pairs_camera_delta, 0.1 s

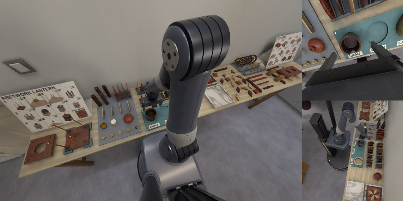R 9 49 714, -1 53 85, 95 -25 16, 110. Base. Head -12 57. Camera 1564, 0 -54 -84

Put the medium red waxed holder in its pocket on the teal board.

position x=+26 y=-30 z=+11 rotation rx=+0.4 ry=+2.4 rz=+3.7 | base forward=+0 left=+0 turn_left=+0.0
